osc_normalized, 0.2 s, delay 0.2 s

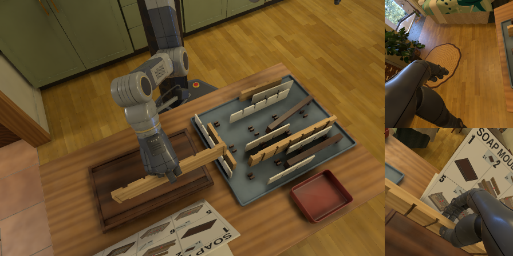R 399 -610 149, 1 0 -100, 85 -53 1, 11, tips 16 34 124, 24 59 125, 7 59 125, -10 43 56, -22 42 51. L 493 112 266, 0 0 -100, -100 0 0, 96, tips 15 12 123, 21 -106 124, 4 -106 125, -13 -107 122, -28 -104 102. Base. Camera 603 -761 759, -32 40 -86, 83 55 -5

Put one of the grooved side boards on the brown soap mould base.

[-0.030, -0.134, -0.165, -0.002, 0.000, -0.005, 1.00, 0.000, 0.000, 0.000, 0.000, 0.000, 0.000, 0.000, 0.000, 0.000, 0.000, 0.000, 0.000, 0.000, 0.000, 0.000, 0.000, -0.002, 0.000, 0.000, 0.000, 0.000, -1.00, 0.000, 0.000, 0.000, 0.000, 0.000, 0.000, 0.000, 0.000, 0.000, 0.000, 0.000, 0.000, 0.000, 0.000, 0.000, 0.000, 0.000, 0.000]
